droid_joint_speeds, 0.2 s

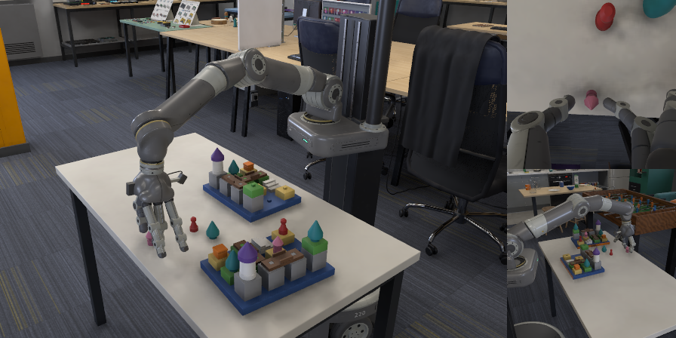R joints -19 65 22 46 -45 77 -92, 752 360 36, 12 3 -99, -29 96 0, 50, tips 0 -42 176, 30 124 157, 0 31 178, -30 124 157. Torso joints 630. Base. Camera 854 1399 684, -32 -85 -42, -94 35 0

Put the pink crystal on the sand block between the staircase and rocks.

[0.00, -0.01, 0.00, 0.02, 0.00, -0.02, 0.02, 0.72, 0.000, -0.015, -0.005, 0.000, 0.000, 0.000, 0.000, -0.016, -0.005, 0.000, -0.003, 0.006, 0.000, 0.000, 0.000, 0.00]
